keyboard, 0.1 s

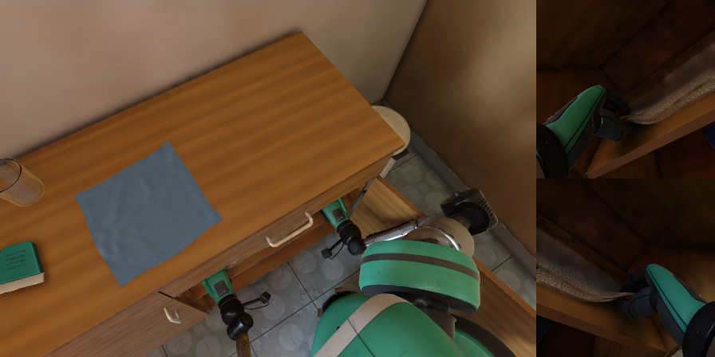R 166 1113 438, -30 77 57, -35 -64 68, 11, tips 15 34 124, 21 60 126, 4 61 126, -12 58 122, -28 60 110. L -179 1116 223, -33 76 55, 39 64 -66, 15, tips 16 -33 124, 22 -63 125, 4 -63 125, -12 -61 122, -28 -62 109. Camera 1518, -1 90 44, 100 1 0

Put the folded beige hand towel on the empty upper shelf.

R> a1 w1 z19 index 0 1 0 L> a1 w1 z13 middle 0 0 1 ring 0 -2 0 little 0 -2 0
